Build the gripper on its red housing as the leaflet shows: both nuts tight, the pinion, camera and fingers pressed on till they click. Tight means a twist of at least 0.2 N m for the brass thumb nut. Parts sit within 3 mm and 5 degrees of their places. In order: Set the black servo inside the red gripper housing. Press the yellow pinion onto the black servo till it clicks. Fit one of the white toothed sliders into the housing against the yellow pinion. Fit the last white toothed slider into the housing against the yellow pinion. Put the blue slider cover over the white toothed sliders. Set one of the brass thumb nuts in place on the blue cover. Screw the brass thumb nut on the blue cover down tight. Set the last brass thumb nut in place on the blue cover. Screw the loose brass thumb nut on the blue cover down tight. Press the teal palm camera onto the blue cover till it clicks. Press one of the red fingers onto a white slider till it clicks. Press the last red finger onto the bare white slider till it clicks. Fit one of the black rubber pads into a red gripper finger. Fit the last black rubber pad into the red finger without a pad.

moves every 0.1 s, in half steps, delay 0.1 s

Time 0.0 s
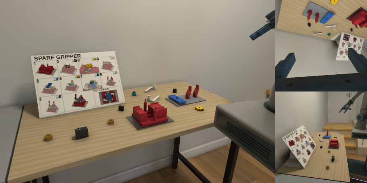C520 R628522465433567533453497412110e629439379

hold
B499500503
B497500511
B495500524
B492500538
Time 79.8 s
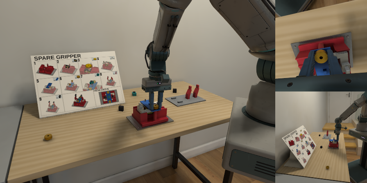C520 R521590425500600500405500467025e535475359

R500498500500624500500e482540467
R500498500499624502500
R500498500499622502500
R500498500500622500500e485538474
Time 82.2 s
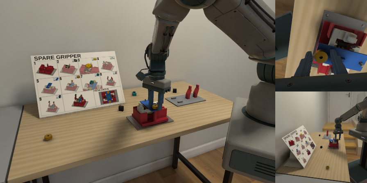C520 R521590425500600500421500562037e531483353

R500500500502376501500
R502500501500376500500e519464532
R500498500501376498500
R500500500500378500500
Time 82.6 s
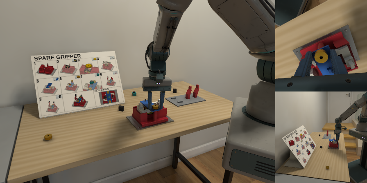C520 R521590425500600500402500481037e535475359

R500498500500378500500
R500500503500376500500e520468540
R500500500502376501500
R500500500500376500500
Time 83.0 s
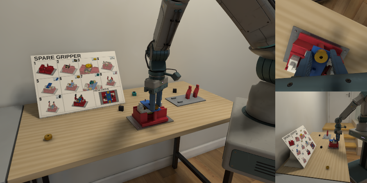C520 R521590425500600500450500413037e539469367

R500498500500378500500
R499500502500378500500
R500500500500378500500
R502500501500376500500
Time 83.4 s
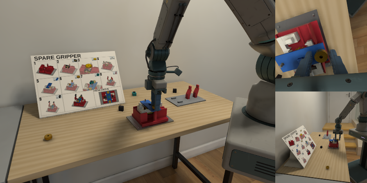C520 R521591425500600500533500406037e544463376

R500500500500376500500e520482537
R500500500500376500500
R500500500500378500500
R502498501500404500500
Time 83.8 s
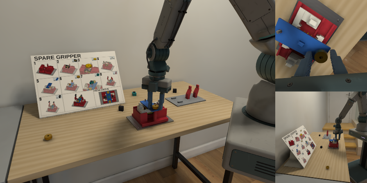C520 R521591425500600500589500454037e548459384

R502498501500448500500
hold
hold
hold
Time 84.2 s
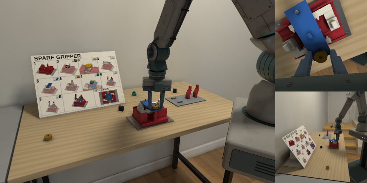C520 R521590425500600500600500508037e551458389

R500502500500502500463
hold
R500500500500500500500
hold
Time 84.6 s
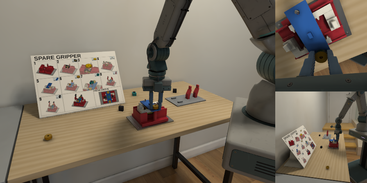C520 R521590425500600500600500507024e551458388

R498500499500508500500
R500500500500548500500
R500500500500592500500
R500500500500618500500
R498500499500622500500
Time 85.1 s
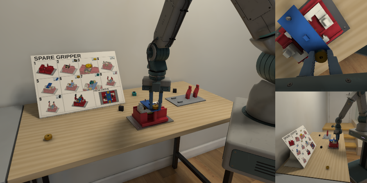C520 R521590425500600500597500476024e549459386

R498500499500622500500
R498500499500622500500
R498500499499624502500e473526452
R498500499499624502500
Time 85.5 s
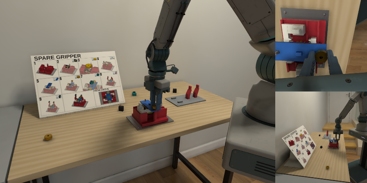C520 R521590425500600500555500417024e545462377

R498500499500624500500
R498500499500624500500
R500500500500622500500
R500500500500622500500
